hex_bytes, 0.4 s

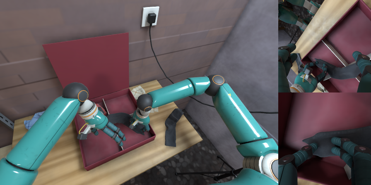R 55 683 341, -3 100 2, -80 -4 59, 27, tips 0 -23 145, 12 22 147, -12 22 146. L -81 541 224, 34 93 -15, -85 38 37, 120, tips 0 70 145, 12 -68 146, -12 -68 146. Base. Camera 1447, 6 75 65, 100 -8 0

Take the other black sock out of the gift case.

8067DD7FB7F17EA7FFD4680083E7FE8007C07FF8007C98098008008008008008000C8800800800800800800800800800800800800
